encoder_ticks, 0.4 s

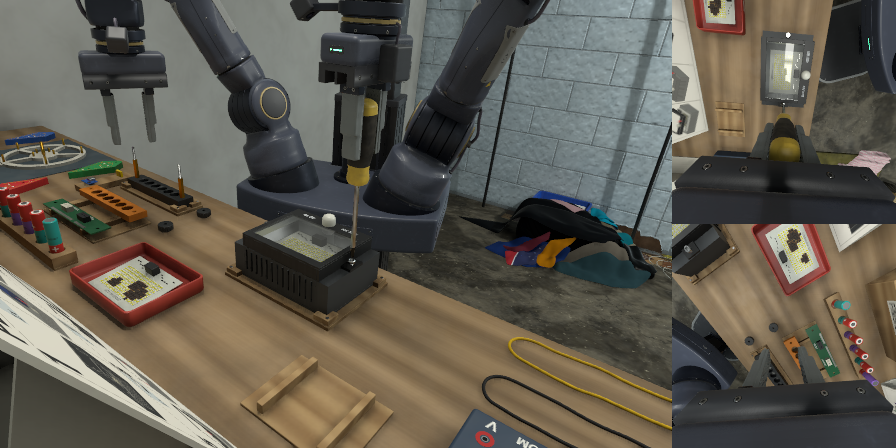R joints 26 16 44 96 -31 81 -22, 425 -227 971, 0 0 -100, 72 -69 0, 39. L joints 0 25 29 77 -30 90 -80, 479 153 1020, 0 0 -100, -94 33 0, 29. Torso joints 404. Base. Camera 978 285 1163, -86 -27 -43, -32 94 5
2348,2228,2545,3136,1701,2966,1793,39,2050,2336,2373,2924,1712,3073,1136,29,404,0,0,2048

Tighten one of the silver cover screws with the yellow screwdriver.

2349,2229,2545,3137,1701,2966,1793,39,1974,2325,2262,2921,1753,3059,1703,0,404,0,0,2048
